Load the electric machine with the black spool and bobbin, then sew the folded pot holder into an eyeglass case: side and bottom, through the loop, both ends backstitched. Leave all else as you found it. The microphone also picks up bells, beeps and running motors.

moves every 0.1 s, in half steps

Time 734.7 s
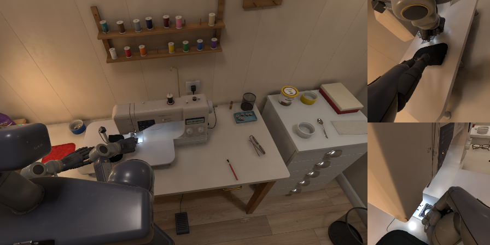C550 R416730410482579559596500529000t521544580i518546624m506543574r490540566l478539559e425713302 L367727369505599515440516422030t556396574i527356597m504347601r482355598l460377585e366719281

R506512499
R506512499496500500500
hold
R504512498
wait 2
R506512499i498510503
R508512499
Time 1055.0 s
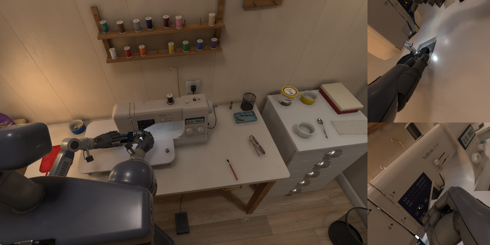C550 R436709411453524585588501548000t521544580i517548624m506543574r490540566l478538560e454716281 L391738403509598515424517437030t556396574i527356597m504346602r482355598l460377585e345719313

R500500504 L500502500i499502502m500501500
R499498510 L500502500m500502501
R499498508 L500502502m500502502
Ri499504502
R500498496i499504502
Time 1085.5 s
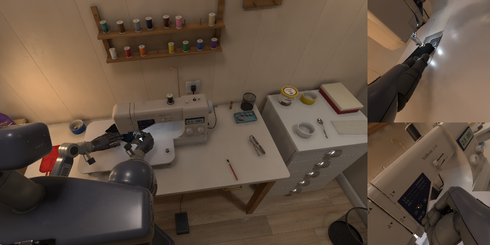C550 R436709409454524585588500548000t521544580i518546624m506543574r490540566l478538560e452715279 L388738400507599515436516425029t556396574i527357597m505347602r482355598l460377585e348721306

Lm500504504
hold
hold
R500496500 L500490500
R500490500 L500476500
R502486500500498500500 L500476500500502502500
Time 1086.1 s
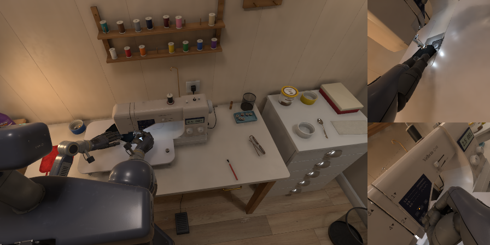C550 R436708410454524585588500547000t521544580i518548625m506543574r490540566l478538560e452715279 L388736400506599514436515425028t556396574i527357597m504350605r482355598l460377585e347721307

R502486500 L500484500500504502500m500498498
R502486500 L498490502500508502500m500497497
R502488500 L494494503500510500500m500497497
R502494504 L489498507500512500500e482494518
R499498510 L487498511500514500500m500499499
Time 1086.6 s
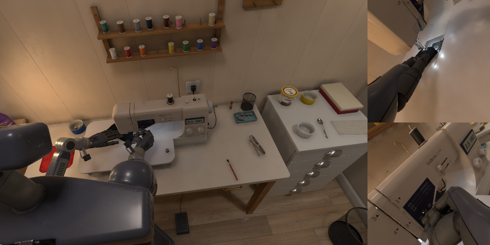C550 R436705410453524585588500548000t521544580i518548625m506543574r490540566l478538560e453716281 L386734402507599514430515430029t556396574i527357597m504347602r482355598l460377585e344720311

R499500512 L482498514500516500500
R501498510 L480498518500516500500
R499498506 L478498518500516500500
Ri499503501 L480498518500516500500
R498500498i499504501 L484500518500518500500
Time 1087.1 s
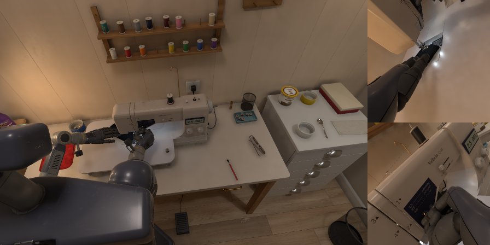C550 R436705412453524585588500548000t521544580i518545624m506543574r490540566l478538560e454717284 L381733407509599513419514443029t556396574i527357597m504347602r482355598l460377585e339717319

R499500492i499505502 L486500519500518500500
R501500488 L488500517500516500500
R504500486 L490500515500516500500
R507498489i500501500 L491500513500516500500
R513498495 L491500513502514500500
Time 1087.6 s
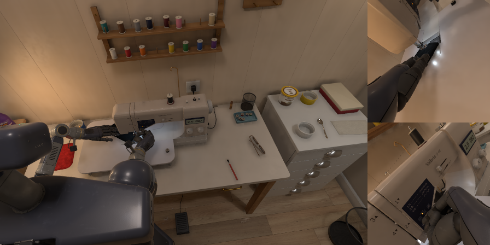C550 R437705410453524585588500548000t521544580i517547624m506543574r490540566l478538560e453716281 L378734411510599511412514456029t556396574i527357597m504347602r482355598l460377585e335713326

R518500500 L494502515502512500500
R522500500i500502501 L496502516500512500500
R522498500i500502501 L497502512500510500500
R522498500 L497502510500510500500
R520498500 L497502508500510500500
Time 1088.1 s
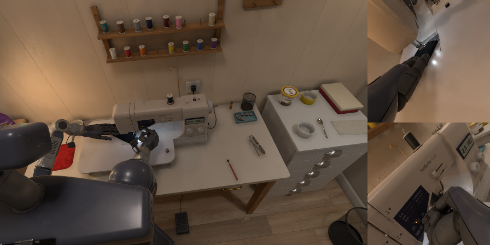C550 R443705411453524585588500548000t521544580i518548625m506543574r490540566l478538560e453716280 L376735416512599510407514467029t556396574i527357597m504347602r482355598l460377585e333709332

R516498500 L497502508500508500500
R510498499
hold
hold
hold
R500500504
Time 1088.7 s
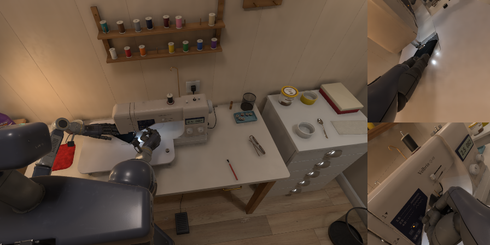C550 R445705411453524585588500548000t521544580i518548625m506543574r490540566l478538560e453716280 L376735416512599510406515469029t556396574i527357597m504347602r482355598l460377585e333708334

R499500510
R499500510 L500500500
R499498510
R499498506i499501500 L500498498
Ri499503501
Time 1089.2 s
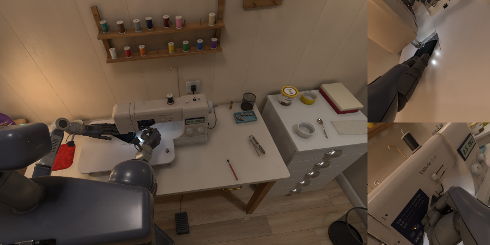C550 R445705413453524585588500548000t521544580i518545624m506543574r490540566l478538560e454717283 L376735416512599510406514469029t556396574i527357597m504347602r482355598l460377585e333708334

R498500498
R499500492i499502501
R499500488i499504501
R502500486i499504501
R501498490i500501500
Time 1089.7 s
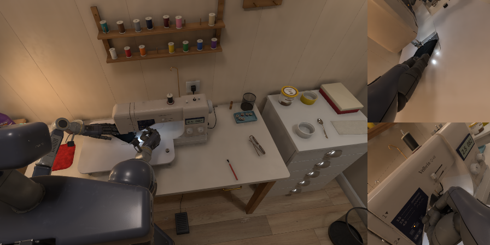C550 R444706412453524585588500548000t521544580i517549625m506543574r490540566l478538560e453716281 L376735417512599510406515469029t556396574i527357597m504347602r482355598l460377585e333708334

R501498494i500499500
hold
hold
R498500498 L500502498
R496502498 L500504498
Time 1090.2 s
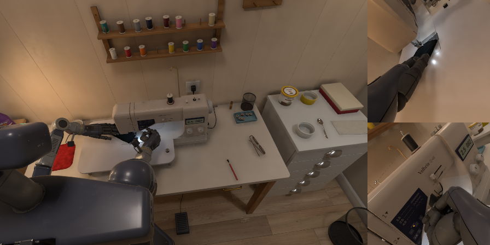C550 R444705411453524585588500548000t521544580i517548625m506543574r490540566l478538560e453716280 L376735416512599510406515469029t556396574i527357597m504347602r482355598l460377585e333708334

R494504497 L500504498
R490506497 L500506498
R490506497 L500506498
R490506497 L500506498
R488506497 L500506498
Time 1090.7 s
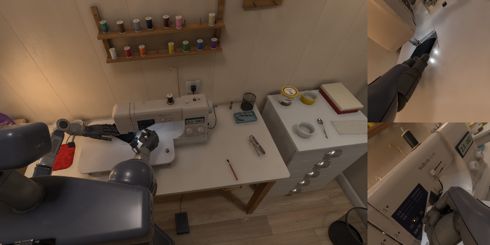C550 R442707411453524585588500548000t521544580i517548625m506543574r490540566l478538560e452715279 L376737416512599510406514469029t556396574i527357597m504347602r482355598l460377585e333708333

R488508497 L500506498
R490508497 L500506498
R490506497 L500506498
R492504497 L500506498
R494504497 L500506500500502502500
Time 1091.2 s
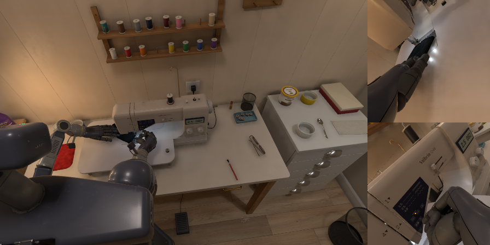C550 R439709410453524585588500548000t521544580i517548625m506543574r490540566l478538560e452715279 L376739416513599510406515469030t556396574i527356596m504345600r482355598l460377585e333709333

Lm500502503
L500502498
Lm500503504
Lm500504504
hold
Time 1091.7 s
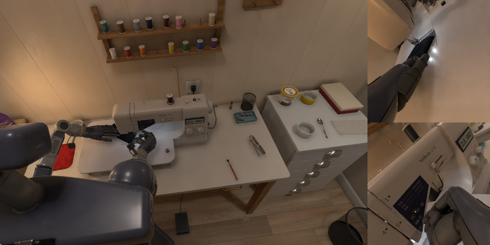C550 R439709410453524585588500548000t521544580i517548625m506543574r490540566l478538560e451715279 L376739417513599510406515470031t556396574i527356596m504345600r482355598l460377585e333709333

L501502492500496502500m500504504
L501502488500492502500i500501502m500504505
L502500486498492504500m500505505
L502500486498492504500
L502502484500492502500i501500500m501505505
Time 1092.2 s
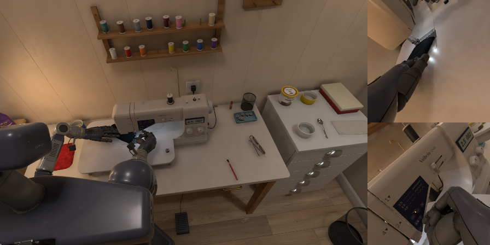C550 R439709410453524585588500548000t521544580i517548625m506543574r490540566l478538560e451715279 L376738414512599511408515463030t556396574i526356597m504346601r482355598l460377585e334711330

L502504482500490502500i501499499
L500502482498490502500i501499498m501504505
L502502480498490504500
L504502478500488504500m500505506
L507502477500488502500i500499498
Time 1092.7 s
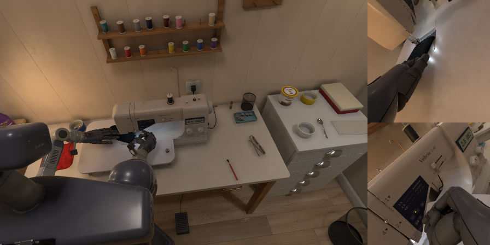C550 R439709410453524585588500548000t521544580i517548625m506543574r490540566l478538560e451715279 L377738410511599512412515455030t556396574i527357598m505346601r482355598l460377585e337715323

L507504477498486502500i500499498
L507504477498486504500i500499497
L509504475498486504500i500499497
L509506475498486502500i500498495
L509504475498486502500i501497494
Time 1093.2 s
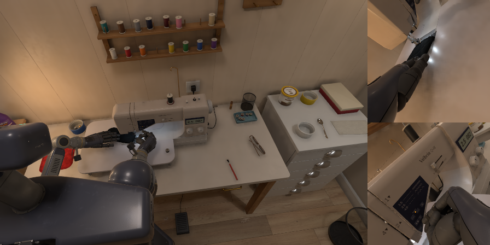C550 R439709410453524585588500548000t521544580i517548625m506543574r490540566l478538560e451715279 L379739404510599514419516444030t556396574i527356596m504346601r482355598l460377585e341719314

L511502477498484504500i501497493m501506506
L512502479498484504500i500500501
L512504479498486502500i499502504
L511506477498488502500i499502504
L511504477498488502500i500502503m500506507
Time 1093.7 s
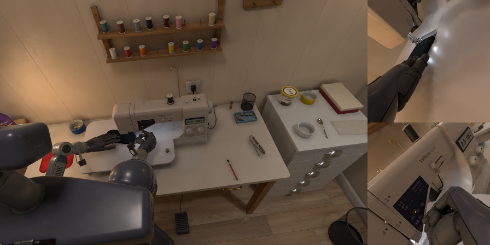C550 R439709410453524585588500548000t521544580i517548625m506543574r490540566l478538560e451715279 L382739398508599515428516433030t556396574i527355595m504346601r482355598l460377585e346721306

L512504479498488502500
L512504483498488504500
L512504483498490504500m501506507
L510504483496492502500
L510502485496492502500m501507507
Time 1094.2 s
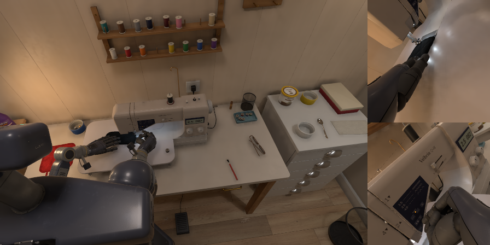C550 R439709410453524585588500548000t521544580i517548625m506543574r490540566l478538560e451715279 L385738394506599516435516426030t556396574i527356597m504346602r482355598l460377585e350722300

L512504485498492502500
L511504487498492502500
L509504487496492504500
Lm502506506
hold
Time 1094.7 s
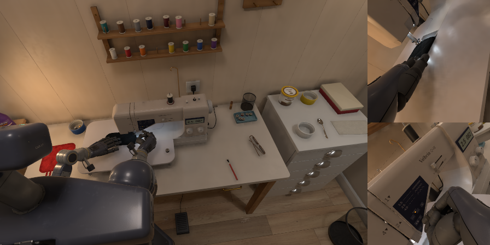C550 R439709410453524585588500548000t521544580i517548625m506543574r490540566l478538560e451715279 L387738392505599516440516422029t556396574i527356597m504347602r482355598l460377585e352722296

hold
L503504494498498502500
L505504492498496502500m502506506
L509504489496494502500
L509504489496494502500m501505506
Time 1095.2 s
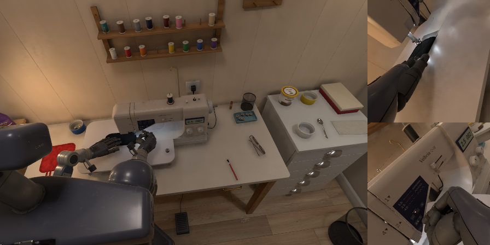C550 R439709410453524585588500548000t521544580i517548625m506543574r490540566l478538560e451715279 L388738392504599516442516420029t556396574i527356597m505347602r482355598l460377585e352722295

L509504489496494502500
L507504489
L505506492498498502500
hold
L500504496
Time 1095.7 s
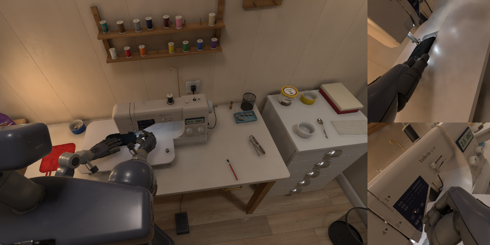C550 R439709410453524585588500548000t521544580i517548625m506543574r490540566l478538560e451715279 L389738390504598517445516418030t556396574i527356597m504347602r482355598l460377585e353722293

hold
hold
R500498504
R499498510 Lm501505505
R500498514
R501498512
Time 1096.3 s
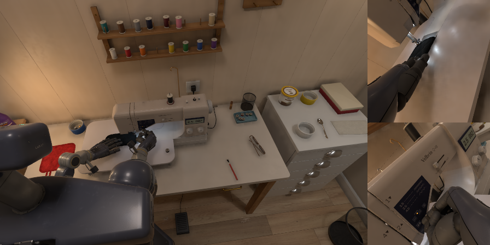C550 R439709413453524585588500548000t521544580i518546624m506543574r490540566l478538560e452716282 L389738390504598517445516418029t556396574i527356597m504347602r482355598l460377585e353722293

R499500506
Ri499503501
R496498498i499504501
R497498492i499505502
R499500488
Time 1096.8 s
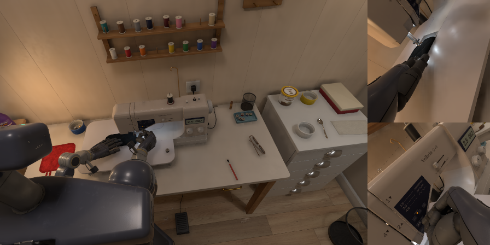C550 R439709412453524585588500548000t521544580i517547624m506543574r490540566l478538560e452716281 L389738390504598517445516418029t556396574i527356597m505347602r482355598l460377585e353722293

R502500486
Ri500501500
hold
hold
R496500498i500502501
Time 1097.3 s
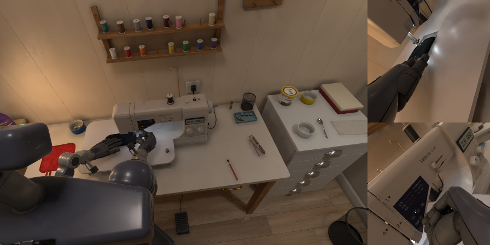C550 R439709410453524585588500548000t521544580i518546624m506543574r490540566l478538560e452715279 L389738390504598517445516418029t556396574i527356597m505347602r482355598l460377585e353722293

R492500497i500502501
R492500497
R491498495502500500500 Lm500504505
R491498495
R492498497
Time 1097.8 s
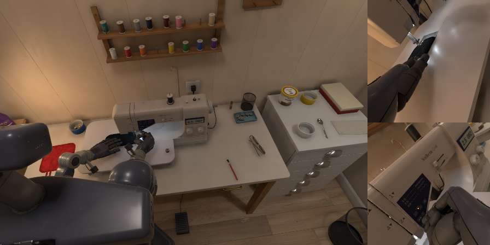C550 R436709410453524585588500548000t521544580i518548625m506543574r490540566l478538560e451715279 L389738390504598517445516418030t556396574i527356597m505346602r482355598l460377585e353722293

hold
hold
hold
R499500506 Lm500505504
R499502512
R499502512
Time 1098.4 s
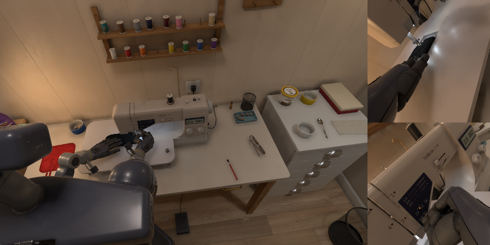C550 R436709411453524585588500548000t521544580i518548625m506543574r490540566l478538560e452716281 L389738390504599517445516418029t556396574i527356597m504347602r482355598l460377585e353722293

R499500510
R497498506i499501500
R498498504500500500500 L498502500
R498498498i499503501 L498502502
R499498490i500502501 L498504502m500504505
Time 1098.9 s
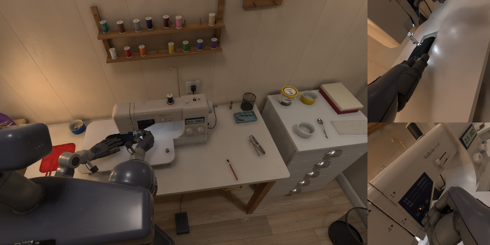C550 R436709412453524585588500548000t521544580i518546624m506543574r490540566l478538560e452716282 L389738390504599517445516418029t556396574i527356597m505347602r482355598l460377585e353722293

hold
R500500496i499502501 L498504500
Ri500501500 L498504500496500502500
R500500498 L498504502
hold
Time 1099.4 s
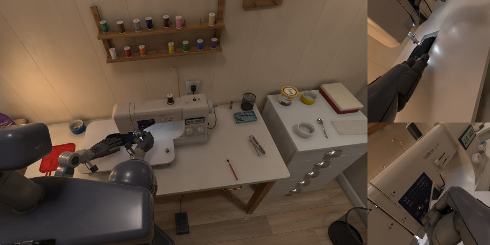C550 R436709411453524585588500548000t521544580i518546624m506543574r490540566l478538560e452716281 L389738391504599516445516418030t556396574i527356597m505347602r482355598l460377585e353722294

Ri499502501 Lm499505506
Ri499502501 L498504500
Li499500500
L498504500498502502500
L498504500
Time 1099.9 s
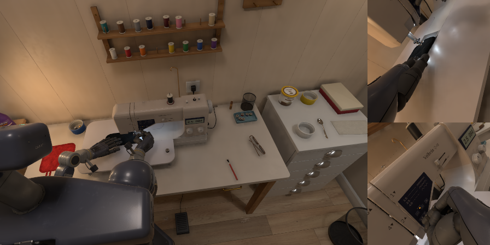C550 R436709411453524585588500548000t521544580i517547624m506543574r490540566l478538560e452716281 L389738391504599517444516419030t556396574i526356597m504347602r482355598l460377585e353722294

Li501500500
L498504500
hold
L498504500m500505505
L498504500496500502500
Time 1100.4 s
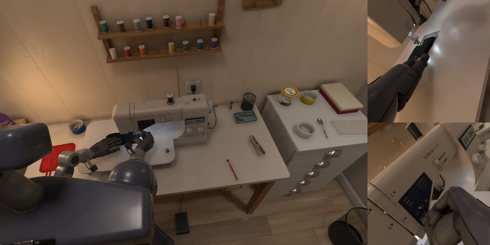C550 R436709411453524585588500548000t521544580i517547624m506543574r490540566l478538560e452716281 L389738392504598517444516419030t556396574i527356597m504347602r482355598l460377585e352722295

L498504500
L498504502
Lm500504504
L498504500
L498504500
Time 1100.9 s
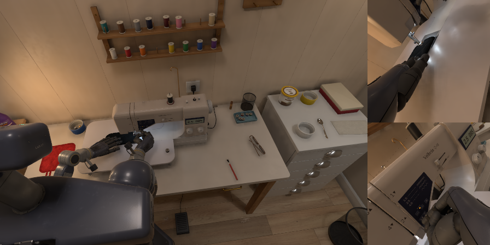C550 R436709411453524585588500548000t521544580i517547624m506543574r490540566l478538560e452716281 L388738392504599517444516419030t556396574i527356597m505347602r482355598l460377585e352722296

hold
L500504500m499504505
hold
L498504500498502502500
L498504502
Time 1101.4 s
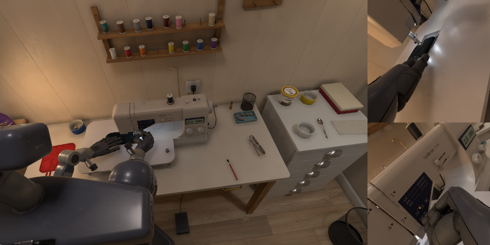C550 R436709411453524585588500548000t521544580i517547624m506543574r490540566l478538560e452716281 L388738393504599517444516419030t556396574i527356597m504346602r482355598l460377585e352722296

L498504502496500502500m500505505
hold
L500504500
hold
L500504500
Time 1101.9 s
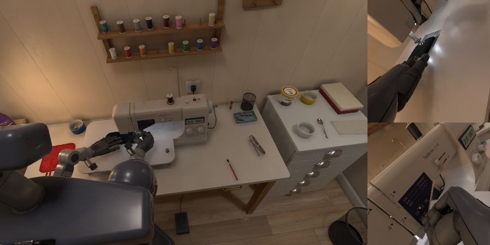C550 R436709411453524585588500548000t521544580i517547624m506543574r490540566l478538560e452716281 L388738394504599516443516419030t556396574i527356597m504347602r482355598l460377585e351722297

L498504500
L498504500
L498504502
hold
L498504500496502502500
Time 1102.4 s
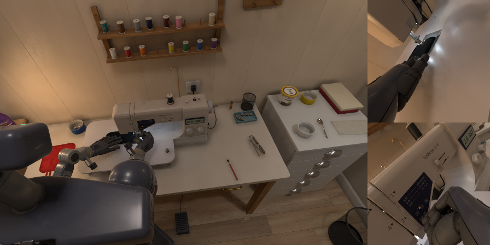C550 R436709411453524585588500548000t521544580i517547624m506543574r490540566l478538560e452716281 L388738394504599516443516419030t556396574i527356597m504347602r482355598l460377585e351722298

L498504500
L498504500
L498504500
L498506500
L498506500
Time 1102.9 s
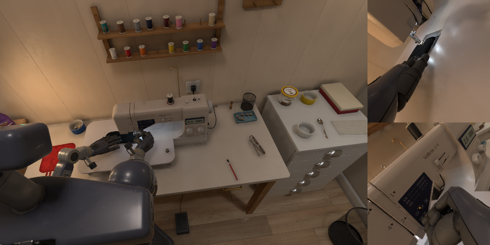C550 R436709411453524585588500548000t521544580i517547624m506543574r490540566l478538560e452716281 L388738395505599516442516420030t556396574i527356597m504347602r482355598l460377585e351722299

hold
hold
hold
hold
hold
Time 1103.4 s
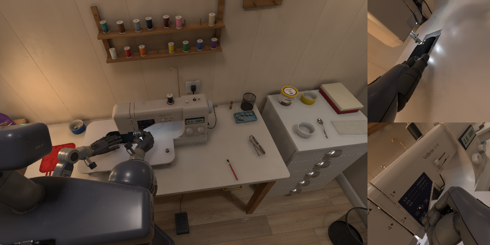C550 R436709411453524585588500548000t521544580i517547624m506543574r490540566l478538560e452716281 L387738395505599516442516420030t556396574i527356597m505347602r482355598l460377585e350722299

L500504500
hold
hold
hold
hold
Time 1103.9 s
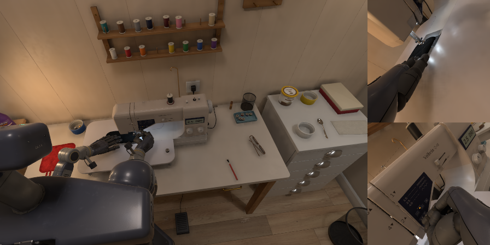C550 R436709411453524585588500548000t521544580i517547624m506543574r490540566l478538560e452716281 L387738395505599516442516420030t556396574i527356597m504347602r482355598l460377585e350722299

L500504500
hold
hold
L500504500
hold
